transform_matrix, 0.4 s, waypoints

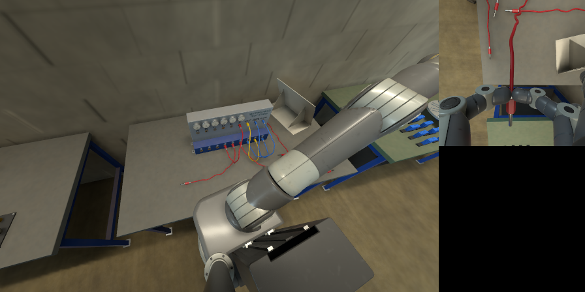R 162 -698 1168, 6 -2 -100, 98 -18 6, 0, tips 0 -13 158, 30 110 168, 0 10 160, -30 110 168. Base. Head -24 56. Camera 4 128 1697, 51 -22 -83, -40 -91 0
matrix: 0.178 0.982 0.055 0.162 0.984 -0.177 -0.019 -0.698 -0.009 0.058 -0.998 1.168; gripper: 0.000; thumb: 0.000 -0.013 0.158; index: 0.030 0.110 0.168; middle: 0.000 0.010 0.160; ring: -0.030 0.110 0.168
base: 0.000 0.000 0.000
head: -0.416 0.986

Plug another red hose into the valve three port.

matrix: 0.120 0.991 0.055 0.168 0.993 -0.120 -0.004 -0.683 0.003 0.055 -0.999 1.206; thumb: 0.000 -0.001 0.151; index: 0.030 0.107 0.169; middle: 0.000 -0.009 0.148; ring: -0.030 0.108 0.170
